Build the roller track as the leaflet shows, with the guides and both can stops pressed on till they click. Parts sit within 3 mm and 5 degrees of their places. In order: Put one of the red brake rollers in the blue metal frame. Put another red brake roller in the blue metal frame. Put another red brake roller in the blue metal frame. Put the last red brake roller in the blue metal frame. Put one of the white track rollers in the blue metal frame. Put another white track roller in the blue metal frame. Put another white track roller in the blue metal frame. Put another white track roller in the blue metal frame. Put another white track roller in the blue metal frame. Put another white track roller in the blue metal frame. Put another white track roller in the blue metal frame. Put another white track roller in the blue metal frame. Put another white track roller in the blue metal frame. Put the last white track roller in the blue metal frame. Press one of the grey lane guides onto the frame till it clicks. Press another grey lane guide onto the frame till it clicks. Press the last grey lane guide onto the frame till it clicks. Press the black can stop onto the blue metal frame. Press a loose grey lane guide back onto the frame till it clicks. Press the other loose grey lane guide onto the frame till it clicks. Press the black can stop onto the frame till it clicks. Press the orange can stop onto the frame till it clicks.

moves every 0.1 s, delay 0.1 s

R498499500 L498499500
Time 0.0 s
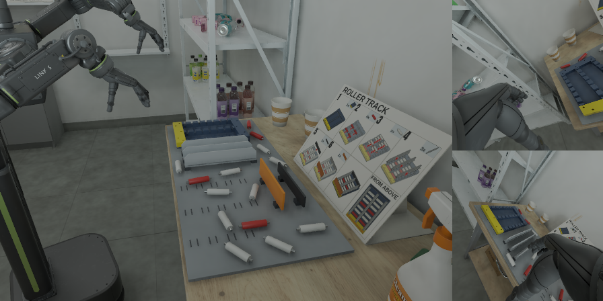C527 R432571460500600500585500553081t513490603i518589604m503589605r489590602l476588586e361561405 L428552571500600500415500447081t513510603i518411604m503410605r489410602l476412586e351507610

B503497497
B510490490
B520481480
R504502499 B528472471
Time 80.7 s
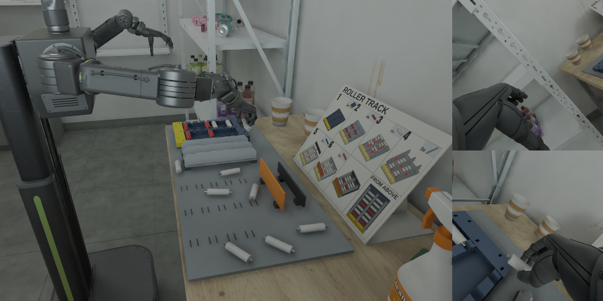C527 R516608524505599514594491534013t512526605i520551606m505552605r492534548l482534544e471551441 L428562629530595509408531474081t513510603i518411604m503410605r489410602l476412586e329565616

R450487575506514498500
R456498566505512498500
R467517549
R480531529502504499500e492520534
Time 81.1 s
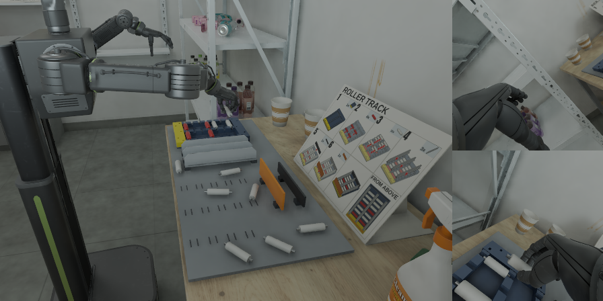C527 R501606548509598518597487519013t512526605i520551606m505552605r492534548l482534544e471554461 L428562629530595508408531474081t513510603i518411604m503410605r489410602l476412586e329566616

R490535513
R496527503
R499516500501500499500
hold
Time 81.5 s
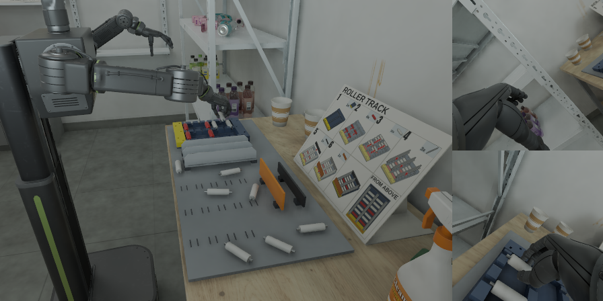C527 R498615553510598519598487516013t512526605i520551606m505552605r492534548l482534544e470559466 L428562629530595509408531474081t513510603i518411604m503410605r489410602l476412586e329565616

R499502499
hold
hold
hold
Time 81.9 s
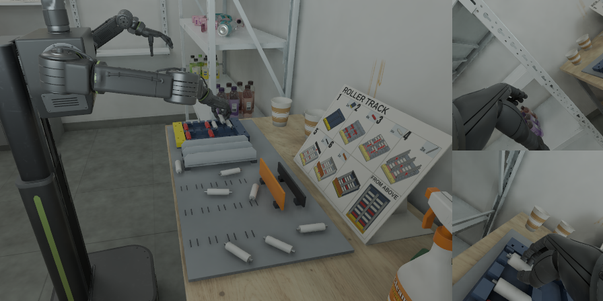C527 R498617553511597520598486516013t512526605i520551606m505552605r492534548l482534544e469560466 L428562629530595509408531474081t513510603i518411604m503410605r489410602l476412586e329565616

hold
hold
R500499498
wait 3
R499503498502502501500
R500507498504505502500
R500509498
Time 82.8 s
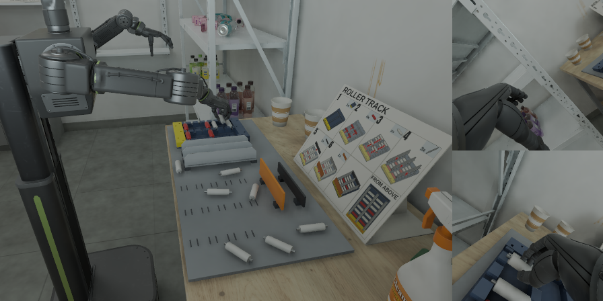C527 R498617553511597520598486516013t512526605i520551606m505552605r492534548l482534544e469560466 L428562629530595508408531474081t513510603i518411604m503410605r489410602l476412586e329565616

R500509498
R500507496499501500500
R500504495496500499500
R500503496492500498500
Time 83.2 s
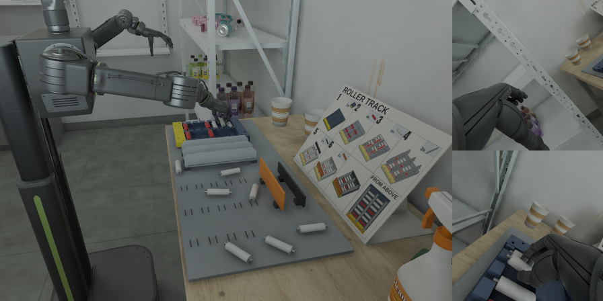C527 R498620553510597522598487512013t512526605i520551606m505552605r492534548l482534544e469563466 L428562629530595508408531474081t513510603i518411604m503410605r489410602l476412586e329565616

R499503499488500497500
R499502500488500497500
R499501500490500498500
R499499500494500498500
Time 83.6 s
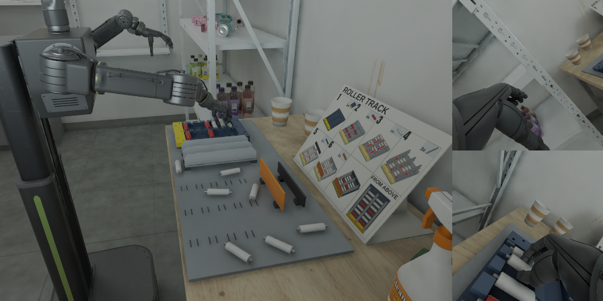C527 R498622552512599512598486513013t512526605i521551606m505552605r492534548l482534544e468562470 L428562629530595508408531474081t513510603i518411604m503410605r489410602l476412586e329565616

R499499499
hold
hold
hold
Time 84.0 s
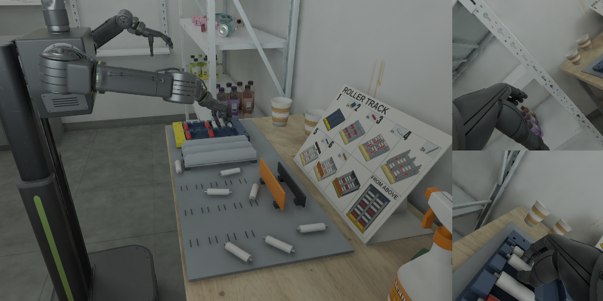C527 R498622552514599506598485514013t512526605i520551606m505552605r492534548l482534544e467561472 L428562629530595509408531474081t513510603i518411604m503410605r489410602l476412586e329565616

Rt501507498i499495498m500498499
Rt501500500i500499500m500499500
Rt500499500i500501500m500501500
R500499499t500499500i500502500m500502500
Rt500498500i500502500m500503500e500496503
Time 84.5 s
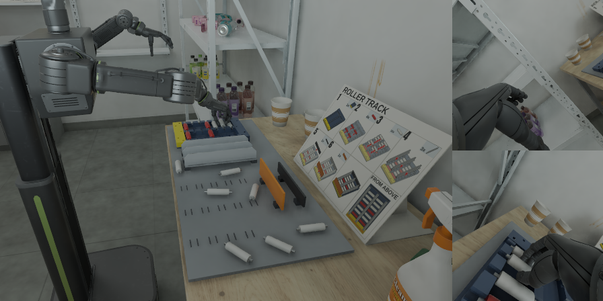C527 R498622552514599506598485514016t513524605i521552606m505553605r492534548l482534544e467561472 L428562629530595509408531474081t513510603i518411604m503410605r489410602l476412586e329565616

Rt500498500i500503500m500503500
Rt500497500i500503500
R499497499t500499499i499504499m501500500r500499503l500500501
R499489498t500500499m500499500
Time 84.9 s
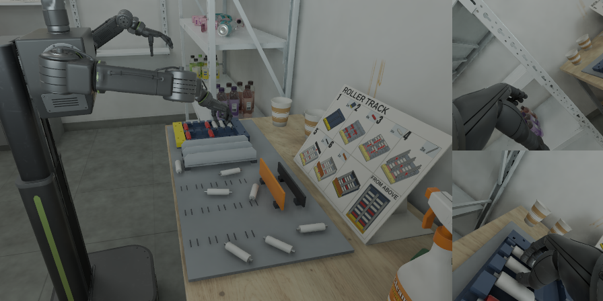C527 R498622552514599506598485514021t512522605i521555606m505556605r492534548l482534544e468560473 L428562629530595508408531474081t513510603i518411604m503410605r489410602l476412586e329565616

R499480495500499500500r500500503e504483497
R499470481499494501500t500501500i500499500r500500503l500500501e510470478
R500466463499487502500i500499500m500501500l501498503e514464454
R499467441499479502500r500501503l501499504e514464426
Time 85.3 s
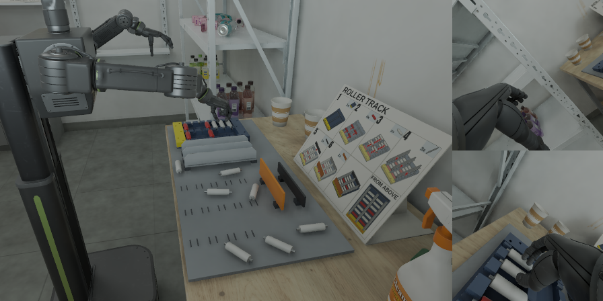C527 R498617551514599506598485516022t512522604i520557605m505555605r492534551l482534545e469556470 L428562629530595508408531474081t513510603i518411604m503410605r489410602l476412586e329565616

R499472425498473503500r500500502e507473406
R498477415498469503500r500500502l500500502
R497482412497467503500
R496487410497467503500l500500501
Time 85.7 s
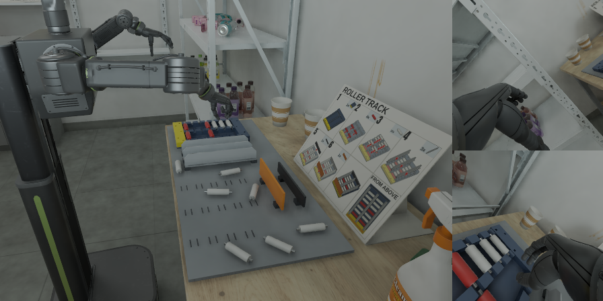C527 R498607527509599508588488545021t512523604i520556605m505556605r492534555l482532549e471545435 L428562629530595508408531474081t513510603i518411604m503410605r489410602l476412586e329565616

R496491410497467503500e463482406
R497494410497467503500e457482417
R498496411498467502500
R498498412498467502500
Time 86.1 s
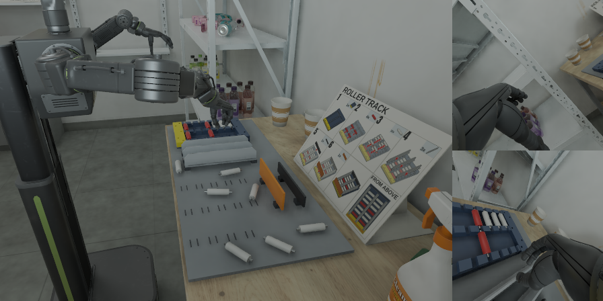C527 R497604501504600506570493571021t512523604i520556605m505556605r492534555l482533550e462541412 L428562629530595508408531474081t513510603i518411604m503410605r489410602l476412586e329566616

R498499412499468501500
R498502413499469501500
R498505413499469501500
R497510413498469500500
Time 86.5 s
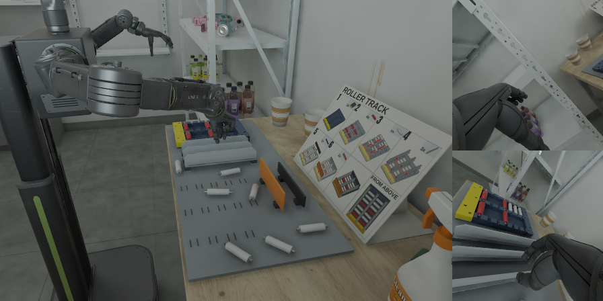C527 R497604473501600504541496591021t512523604i520556605m505556605r492534555l482533550e446541393 L428562629530595508408531474081t513510603i518411604m503410605r489410602l476412586e329565616

R497515415498471500500
R497521424498476500500
R497525436499482500500
R498526456499489500500
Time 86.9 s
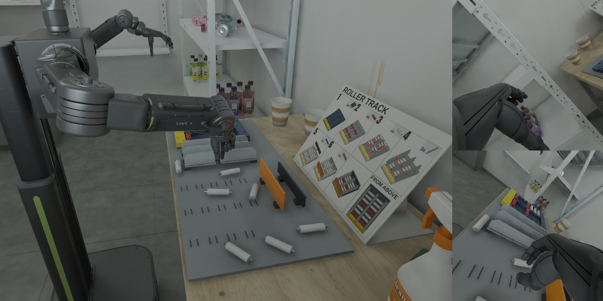C527 R496610444500600502508498600021t512523604i520556605m505556605r492534555l482533550e435546385 L428562629530595509408531474081t513510603i518411604m503410605r489410602l476412586e329565616

R499523474
R499516488
hold
hold
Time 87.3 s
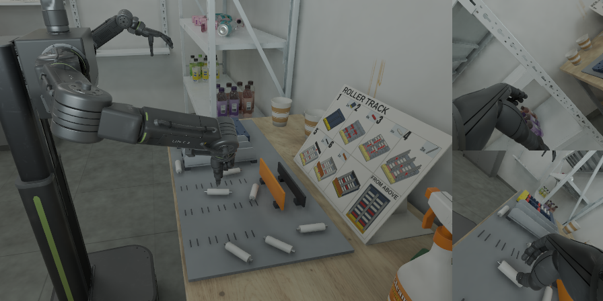C527 R496616435500600501501499600021t512523604i520556605m505556605r492534555l482533550e434548385 L428562629530595509408531474081t513510603i518411604m503410605r489410602l476412586e329565616

hold
R499500500
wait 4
R498500501
hold
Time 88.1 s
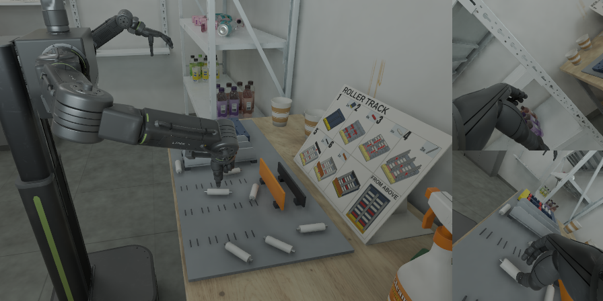C527 R496617435500600501501499600021t512523604i520556605m505556605r492534555l482533550e435548385 L428562629530595509408531474081t513510603i518411604m503410605r489410602l476412586e329565616

hold
hold
R499506500500501500500t500497500i500503500m500503500e504497501
R499513500500503500500t500495500i500505500m500505500
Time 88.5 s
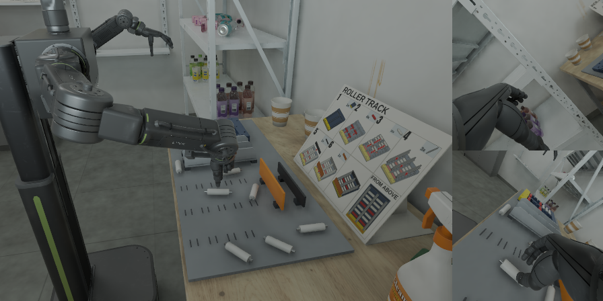C527 R495618435500600501501499600021t512523604i520556605m505556605r492534555l482533550e435548385 L428562629530595509408531474081t513510603i518411604m503410605r489410602l476412586e329565616

R499519500i500504500
R499521500
R499518500
R499513500
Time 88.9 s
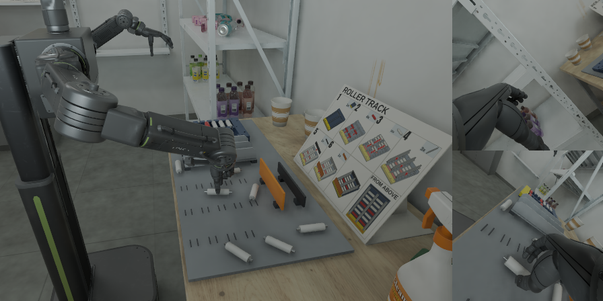C527 R495623435500600501503499600030t512518604i520561605m505561605r492534555l482533550e436548386 L428562629530595509408531474081t513510603i518411604m503410605r489410602l476412586e329565616

hold
hold
hold
hold
R499500500t500505500i500494500m500495500
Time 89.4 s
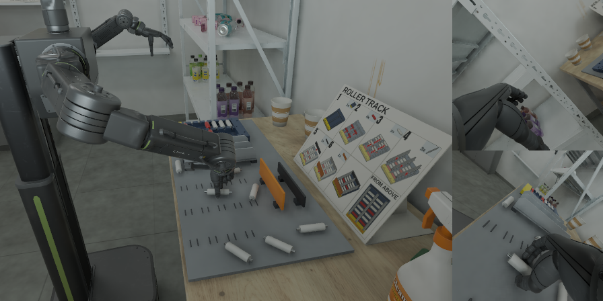C527 R495626435500600501503499600031t512518604i520561605m505561605r492534555l482533550e437549386 L428562629530595509408531474081t513510603i518411604m503410605r489410602l476412586e329565616

hold
Rt500505500i500494500m500495500
R499500500t500504500i500494500m500495500
Rt500504500i500494500m500495500
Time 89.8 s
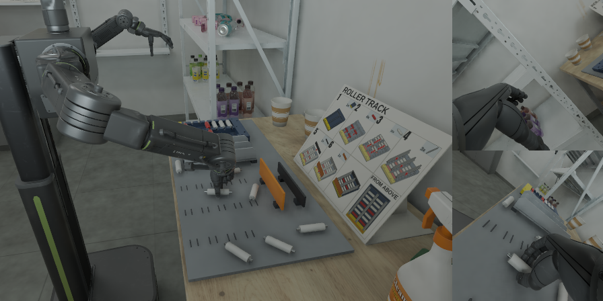C527 R495626435500600501503499600018t513523604i520553606m505555605r492534555l482533550e437549386 L428562629530595509408531474081t513510603i518411604m503410605r489410602l476412586e329565616

Ri500494500m500495500
Rt500499500i500499499m500495500
Rt500502500i500497499m500499500
Rt501508498i499495499m500499499r500500499
